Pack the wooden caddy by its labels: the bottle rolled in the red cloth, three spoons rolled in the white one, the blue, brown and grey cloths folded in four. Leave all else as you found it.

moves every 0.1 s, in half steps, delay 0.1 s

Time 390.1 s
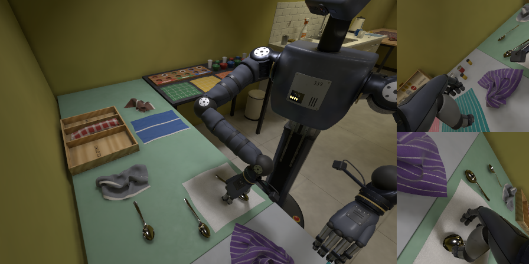C538 R544673371519591536410531469058t515510624i523584625m506583625r490541564l478540557e509597422 L588633310488599488584516551060t515490624i521416626m504416625r488416621l473413609e695590323

R502488501494498503500l501500502
R500478500488496505500r500499501
R498468499482496509500r500499501
R495464497477496513500l500499501
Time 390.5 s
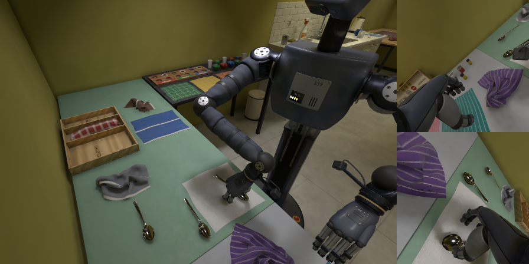C538 R544668371515595528410524465058t515510624i523584625m506583625r490540566l479540559e507595424 L588633310488599488584516551060t515490624i521416626m504416625r488416621l473413609e695590323

R484466487476494512500
R472472476478494511500
R460478468481496510500e485478508
R459484467483496507500e486480509
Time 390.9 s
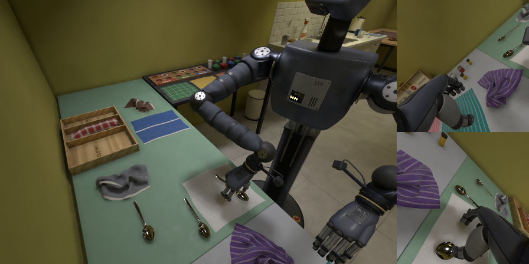C538 R538662365505599512410510458058t515510624i523584625m506583625r490540566l478539560e504591426 L588633310488599488584516551060t515490624i521416626m504416625r488416621l473413609e695590323

R465488473486496506500e488484510
R474494480491498504500e495492506
R486496488
R495498497499500502500
